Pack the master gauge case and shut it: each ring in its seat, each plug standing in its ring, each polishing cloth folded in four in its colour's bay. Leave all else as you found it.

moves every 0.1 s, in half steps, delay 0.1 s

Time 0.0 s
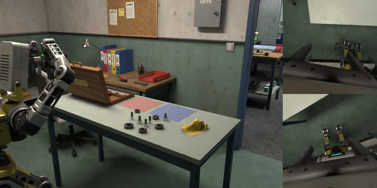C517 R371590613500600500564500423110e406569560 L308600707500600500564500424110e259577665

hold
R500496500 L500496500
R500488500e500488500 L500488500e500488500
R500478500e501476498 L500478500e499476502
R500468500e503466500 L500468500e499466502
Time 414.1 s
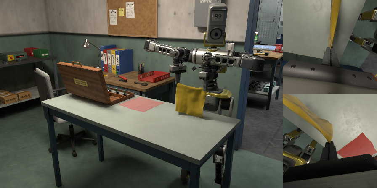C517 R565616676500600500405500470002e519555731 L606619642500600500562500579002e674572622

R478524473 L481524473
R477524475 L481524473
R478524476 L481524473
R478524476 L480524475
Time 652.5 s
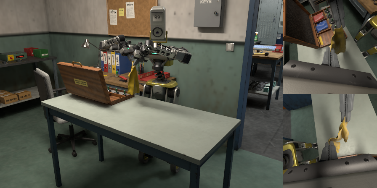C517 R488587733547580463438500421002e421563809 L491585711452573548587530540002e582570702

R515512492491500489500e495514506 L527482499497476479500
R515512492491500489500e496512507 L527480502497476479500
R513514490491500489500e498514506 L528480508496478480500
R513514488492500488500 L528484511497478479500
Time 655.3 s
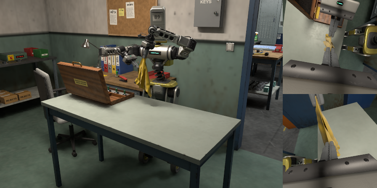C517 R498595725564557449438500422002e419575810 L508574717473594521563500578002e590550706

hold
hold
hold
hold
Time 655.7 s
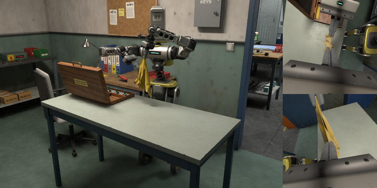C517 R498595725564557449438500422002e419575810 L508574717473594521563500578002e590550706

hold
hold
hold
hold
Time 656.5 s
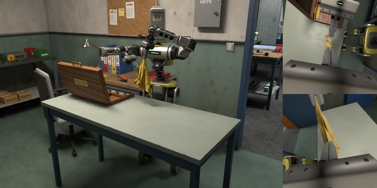C517 R498595725564557449438500422002e419575810 L508574717473594521563500578002e590550706

hold
hold
hold
hold
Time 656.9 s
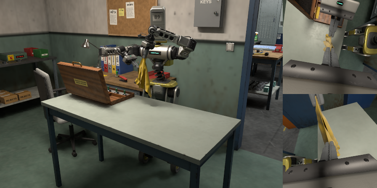C517 R498595725564557449438500422002e419575810 L508574717473594521563500578002e590550706

hold
hold
hold
R500500500500500500538
hold
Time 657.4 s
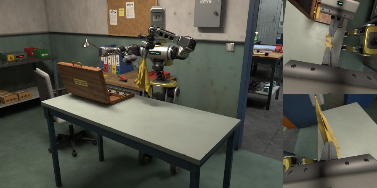C517 R498595725564557449438500422002e419575810 L508574717473594521563500578002e590550706

hold
hold
hold
hold
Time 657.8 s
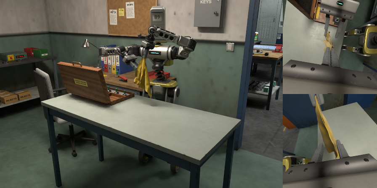C517 R498596725564557449438500422040e419575810 L508574717473594521563500578002e590550707

R493500505
R481498513
R468500522
R457508532502498501500
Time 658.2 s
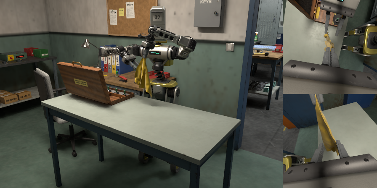C517 R495595727564557449438500422040e419575812 L508574717473594521563500578002e590550707

R455526530503498503500
R463546518503500503500
R472558508503500503500
R475560505505500504500
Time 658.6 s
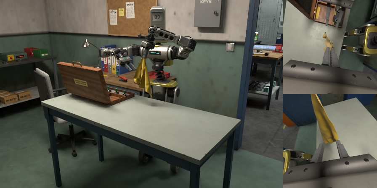C517 R485604732563560451438500421040e417580823 L508574717473594521563500578002e590550707

R478552507
R485536508500500503500e500504513
R492520503500500503500
hold
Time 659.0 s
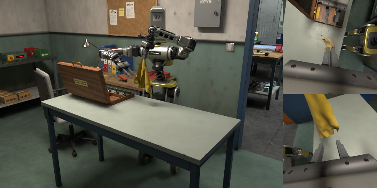C517 R482613733562562451438500421040e417582825 L508574717473594521563500578002e590550707

hold
hold
hold
hold
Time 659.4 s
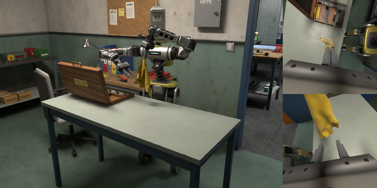C517 R482613733562562452438500421040e417582825 L508574717473594521563500578002e590550707

hold
hold
hold
hold
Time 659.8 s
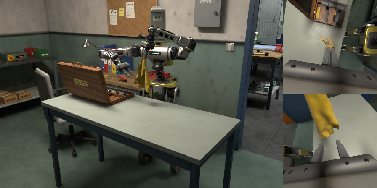C517 R482613733562562452438500421040e417582825 L508574717473594521563500578002e590550707

hold
hold
hold
hold
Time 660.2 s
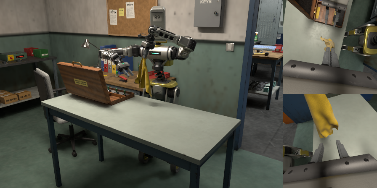C517 R482613733562562452438500421040e417582825 L508574717473594521563500578002e590550707

hold
hold
hold
hold
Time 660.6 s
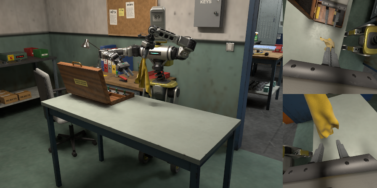C517 R482613733562562452438500421040e417582825 L508574717473594521563500578002e590550707

hold
R501502493497494497500
R500502482492488493500
R499504470488482492500
R497506463485478490500
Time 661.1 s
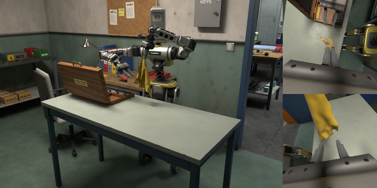C517 R482613730568557454445498416040e417585822 L508574717473594521563500578002e590550707

R500506460484476488500
R503504460484476488500
R503502460484478488500
R500502463484478488500
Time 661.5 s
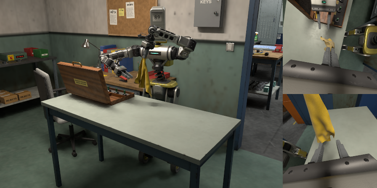C517 R482614721581545461461492408040e421593812 L508574717473594521563500578002e590550707

R499500473487482491500
R500500484491490495500
R501500493494496498500
hold
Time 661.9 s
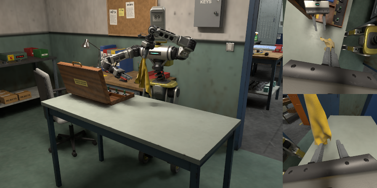C517 R482614717586538466469486406040e423597807 L508574717473594521563500578002e590550707

hold
hold
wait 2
R508504497504502498503
R517508493508502497496
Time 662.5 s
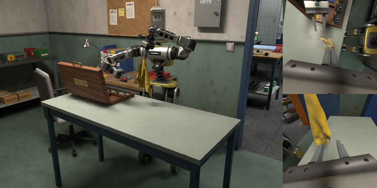C517 R482614717586538466469486406040e424597806 L508574717473594521563500578002e590550707

R525514490511504494500e506502487
R530516486513506490492e509504484
R534518485515508489500e512510484
R532518485513508490500e510512485
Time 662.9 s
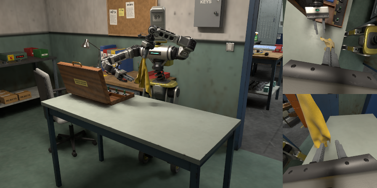C517 R488617714587536466465497406034e426598803 L508574717473594521563500578002e590550707

R525514490509506492500e508510488
R515508492505504494500
R508502497503502497500
R501500498501500498503
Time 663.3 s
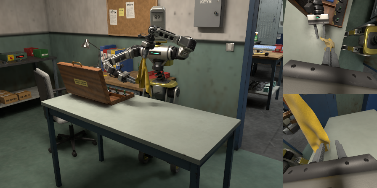C517 R493620712587533465461505408034e427600801 L508574717473594521563500578002e590550707

R500500500
R500500500500500500464
hold
hold
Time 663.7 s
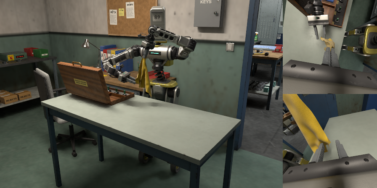C517 R493620712588533465461505408029e427600801 L508574717473594521563500578002e590550707

hold
hold
hold
hold
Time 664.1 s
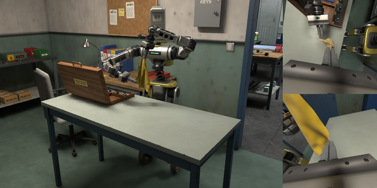C517 R493620712588533465461505408002e427600801 L508574717473594521563500578002e590550707

hold
hold
hold
hold
